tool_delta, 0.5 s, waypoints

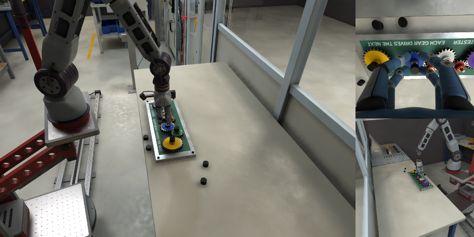R -63 623 821, 0 100 0, -21 0 98, 14, tips 19 -15 146, 18 15 146, -18 16 147, -18 -17 147. Base. Camera 1548, 0 60 80, 100 0 0

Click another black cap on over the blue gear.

R503501510500500500501t500500500i500500500m500487495r500513495 B500500500
